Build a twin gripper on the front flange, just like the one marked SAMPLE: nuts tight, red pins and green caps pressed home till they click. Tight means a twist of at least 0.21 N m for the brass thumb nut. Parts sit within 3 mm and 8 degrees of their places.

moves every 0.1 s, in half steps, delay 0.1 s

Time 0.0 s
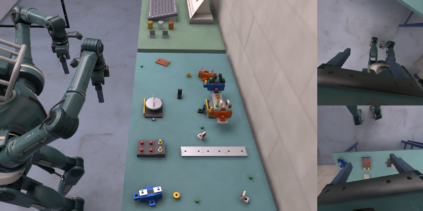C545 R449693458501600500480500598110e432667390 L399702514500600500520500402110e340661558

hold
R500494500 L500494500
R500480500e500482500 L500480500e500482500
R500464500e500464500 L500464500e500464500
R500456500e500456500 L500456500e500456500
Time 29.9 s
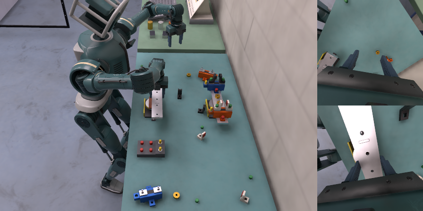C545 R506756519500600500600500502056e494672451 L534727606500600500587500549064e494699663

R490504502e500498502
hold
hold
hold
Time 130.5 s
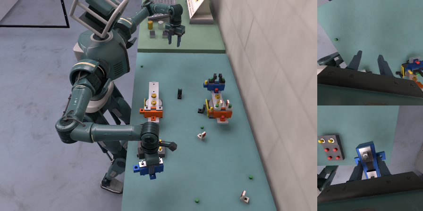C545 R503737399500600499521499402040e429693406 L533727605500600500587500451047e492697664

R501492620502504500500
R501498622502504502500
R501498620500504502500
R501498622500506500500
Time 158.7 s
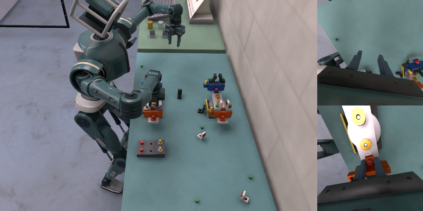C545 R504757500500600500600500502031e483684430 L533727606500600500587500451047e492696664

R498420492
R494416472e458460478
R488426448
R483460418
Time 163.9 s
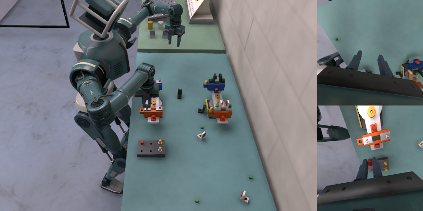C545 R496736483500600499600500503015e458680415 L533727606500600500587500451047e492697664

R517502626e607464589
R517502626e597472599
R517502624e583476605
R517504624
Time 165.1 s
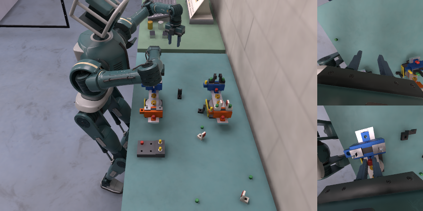C545 R503752538500600500600500502015e501676466 L533727606500600500587500451047e492697664

hold
hold
R500506500
R502510498
R500512498
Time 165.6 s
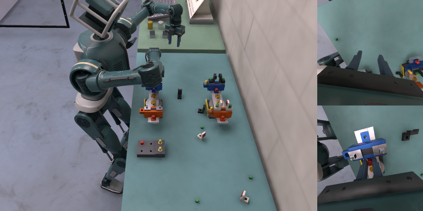C545 R503753538500600500600500502015e501677466 L533727606500600500587500451047e492697664

R500508498
R500508498
R500508500
hold
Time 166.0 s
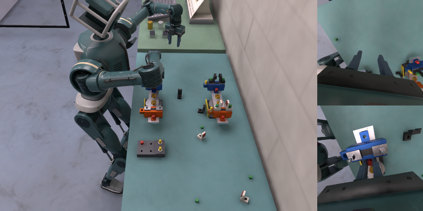C545 R503755538500600500600500502015e501678466 L533727606500600500587500451047e492697664

hold
hold
R500506500
R500510500
R500512500
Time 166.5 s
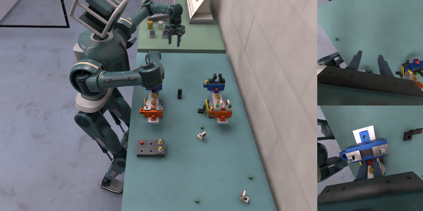C545 R503756538500600500600500502015e502679467 L533727606500600500587500451047e492697664

R500512500
R500508500
hold
R500504500
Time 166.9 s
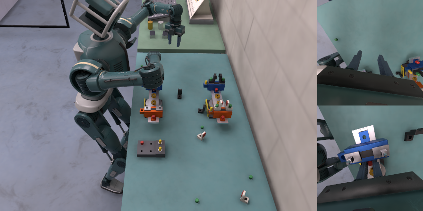C545 R503758538500600500600500502015e502679467 L533727606500600500587500451047e492697664

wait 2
R500510500
R500516500
R500518500
R500522500e502504504
R500522500
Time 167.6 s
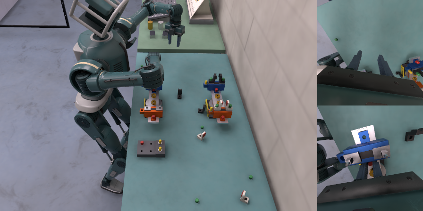C545 R503759538501600500600499502015e502680467 L532727606500600500587500451047e492696664

R500524498
hold
R500522498
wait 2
R500516498
R500510498
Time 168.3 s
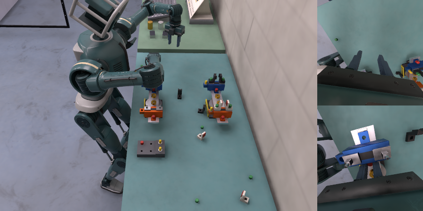C545 R503760538501600500600499502015e502679468 L532727606500600500587500451047e492697664

R500504498
R500498498
hold
hold
R500500498500500500515
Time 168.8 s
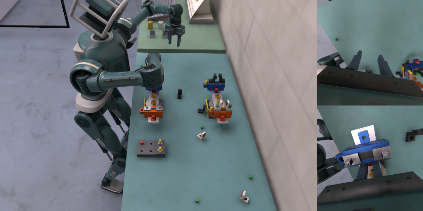C545 R503760538500600500600500502015e502680467 L533727606500600500587500451047e492697664

R500502498500500500509
hold
hold
hold
hold
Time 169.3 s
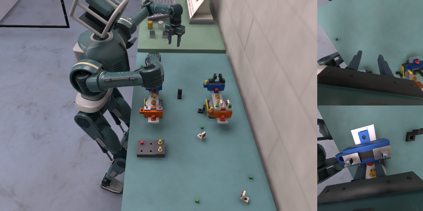C545 R503760538500600500600500502024e502680467 L533727606500600500587500451047e492697664

hold
R500486500500500500509
R500468500
R500442494
R498424484
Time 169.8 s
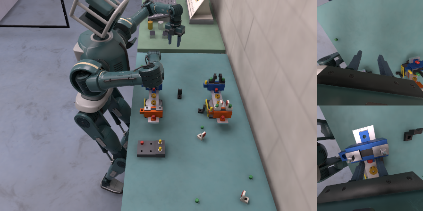C545 R503753537501600500600499502033e501676465 L533727606500600500587500451047e492697664

R494426458
R491442428
R487468404
R483490390e441500395
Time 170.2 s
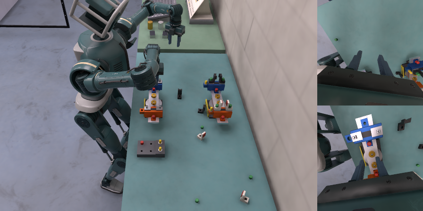C545 R501740526501600500600499502033e495671455 L533727606500600500587500451047e492697664

R483500382e429510393
R483504382e419518397
R483504382e407526403
R481504382e397532411
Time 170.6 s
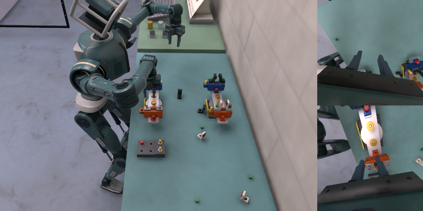C545 R498740500501600501600499502033e479673431 L533727606500600500587500451047e492696664

R481504382e391538423
R483504382e387542435
R483510382e386550449
R485520388e392548463
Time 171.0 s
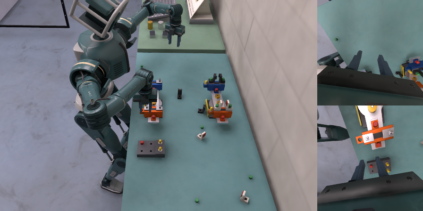C545 R494741474501600501600499502033e454681413 L533727606500600500587500451047e492696664

R485544402
R489564422
R492580448
R496586470
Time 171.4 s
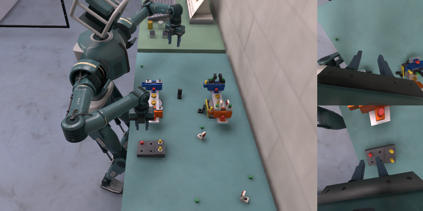C545 R491751455501600501600499502033e434693407 L533727606500600500587500451047e492697664

R498570486
R498544496
R500520500
hold
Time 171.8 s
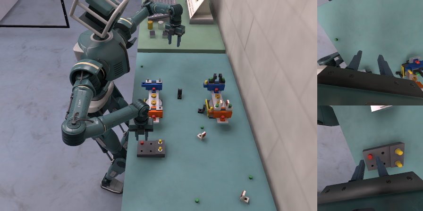C545 R491765452500600500600500502033e432697406 L533727606500600500587500451047e492697664

hold
R500512500
R500524500
R500528500
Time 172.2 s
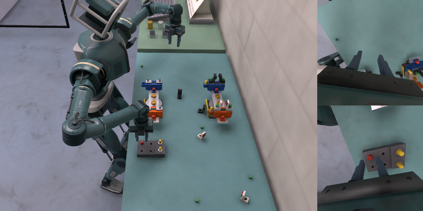C545 R491767452501600500600499502033e432697406 L533727606500600500587500451047e492697664

R500528500
R500524502
R500520500
R500510500
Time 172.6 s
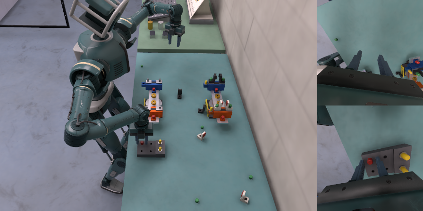C545 R491772452501600500600499502033e434699406 L533727606500600500587500451047e492697664

hold
hold
R500500500500500500468
hold
hold
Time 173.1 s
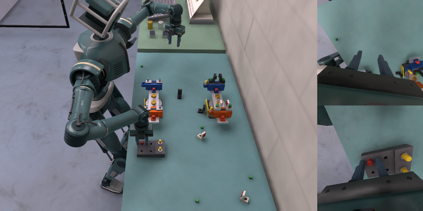C545 R491773452501600500600499502028e434699406 L533727606500600500587500451047e492697664

hold
hold
hold
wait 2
R500484500 L502498498500488500500
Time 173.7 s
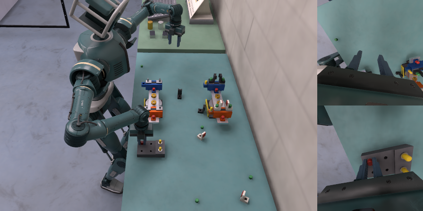C545 R491773452501600500600499502015e434699406 L533727606500600500587500451047e492697664

R500466500 L502498498500478500500
R500444500 L500498498500484500500
R502426500
R502416504e496476502
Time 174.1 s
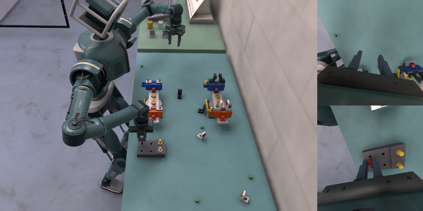C545 R491764452501600500600499502015e432698406 L533727605500600500592500461047e493696664

R502414510
R504416526
R506422544
R509436568
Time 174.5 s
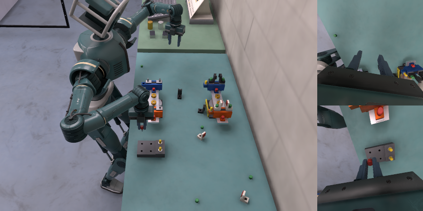C545 R491745456501600500600499502015e433692407 L533727605500600500592500461047e493696664

R511454590e582444523
R513474604e598440537
R515490614e610446549
R515500618e613452565
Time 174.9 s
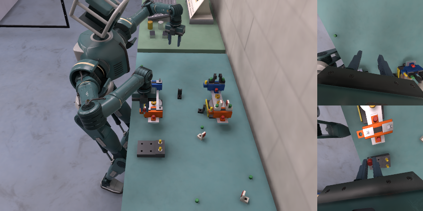C545 R494736477500600499600500502015e451681412 L533727605500600500592500461047e493696664

R515502618e607458575
R515502618e601466585
R515502620e595470597
R517502620e585476603
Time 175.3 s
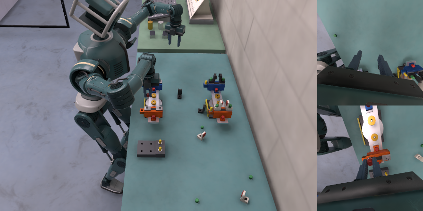C545 R497736503500600499600500502015e475671429 L533727605500600500592500461047e493696664

R517500620e573482607
R517500620e561488611
R515502618
R515506616
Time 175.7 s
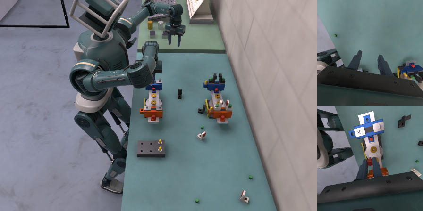C545 R500736529500600499600500502015e492666453 L533727605500600500592500461047e493697664

R515512610
R513528590
R511546564
R508556538 L500500500
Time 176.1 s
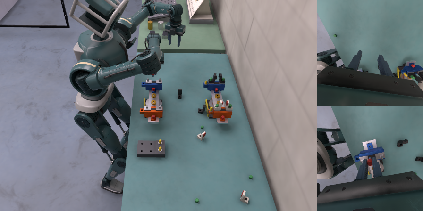C545 R502741551500600499600500502015e499668476 L533727605500600500592500461047e493697664

R506556518
R504546506
R502534502
R500518500
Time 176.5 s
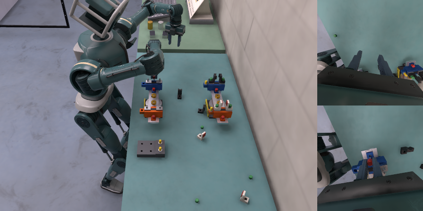C545 R503752554500600500600500502015e502674483 L533727605500600500592500461047e493697664

R500506500
hold
hold
R500504500
R500508500e500498502
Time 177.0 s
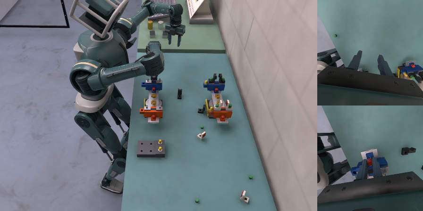C545 R503753554500600500600500502015e503675483 L533727605500600500592500461047e493697664

R500508498e500498502
R500506496
R500508498
R500508500
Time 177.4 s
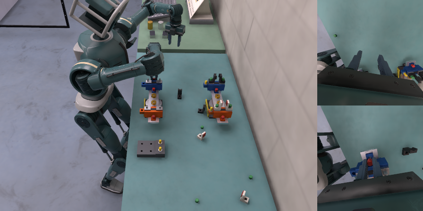C545 R503755554500600500600500502015e503675483 L533727605500600500592500461047e492696664

R500506500
hold
hold
R500504500
R500510500
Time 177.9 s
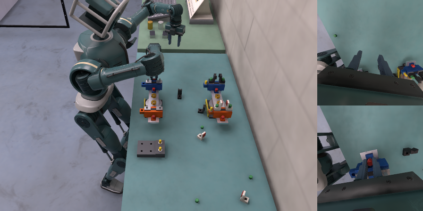C545 R503756554500600500600500502015e503676483 L533727605500600500592500461047e492696664

R500512500
R500512500
hold
hold
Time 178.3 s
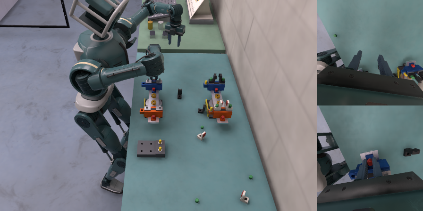C545 R503758554500600500600500502015e503677484 L533727605500600500592500461047e492696664

hold
R500508500
R500514500
R500518500
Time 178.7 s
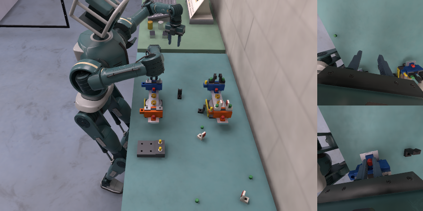C545 R503759554500600500600500502015e503677484 L533727605500600500592500461047e492696664

R500520500
R500522500
R500522500
hold
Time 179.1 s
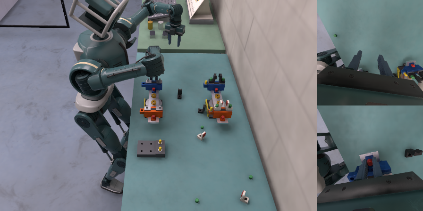C545 R503760554501600500600499502015e504678484 L533727605500600500592500461047e492696664

hold
R502514498
R502508498
R502502498
R502498498
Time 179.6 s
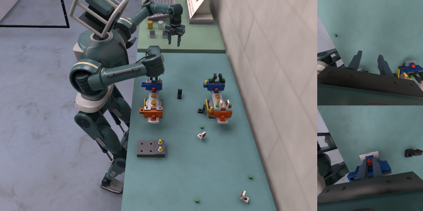C545 R503760554501600500600499502015e504678484 L533727605500600500592500461047e492696664

R502496498
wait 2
R502498498500502500514
R502500498500502500509
hold
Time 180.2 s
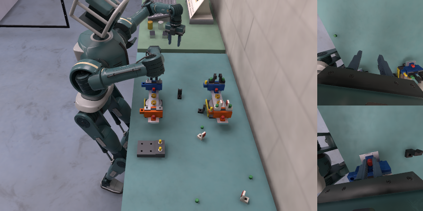C545 R503760554500600500600500501016e504678484 L533727605500600500592500461047e493696664

hold
hold
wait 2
R500484502500500500506 L500500500500488500500
R500464500 L500498500500476500500
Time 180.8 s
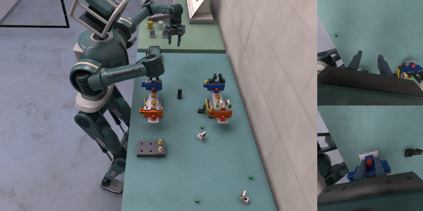C545 R503760554500600500600500501024e504678484 L533727605500600500592500461047e492696664

R500440498 L500498500500482500500
R500424494500498500500
R502416476500494500500
R504422454500488500500
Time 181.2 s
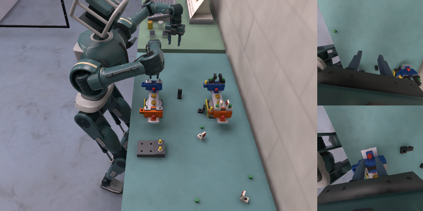C545 R503748554500600501600500501030e502672481 L533727605500600500596500472047e493696664

R507446424500482500500
R509472398498478500500e473490402
R511494384498478502500e467504392
R511506380500478502500
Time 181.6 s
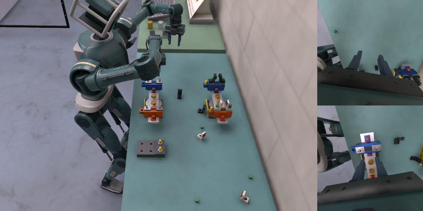C545 R504735538501600500599499514030e497668464 L533727605500600500596500471047e493696664

R509510380500476500500
R509510378498476500500
R511510378498478500500
R511510380498478500500e429526411
